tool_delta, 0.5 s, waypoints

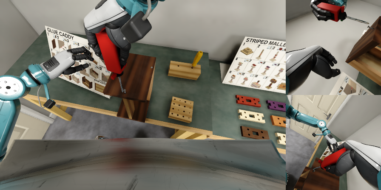R -70 220 218, 0 100 -1, -89 1 45, 35, tips 14 23 124, 21 72 125, 7 74 125. L -207 354 328, 42 65 63, -62 72 -32, 21, tips 15 -29 124, 21 -64 126, 4 -65 125. Base. Head 0 62. Camera 1478, 0 88 47, 100 0 0

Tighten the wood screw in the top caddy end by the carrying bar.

R498499498500500500485t506545479i498469489m499482494 L500500500500500500501t500501500i500500500m500500500 B500500500
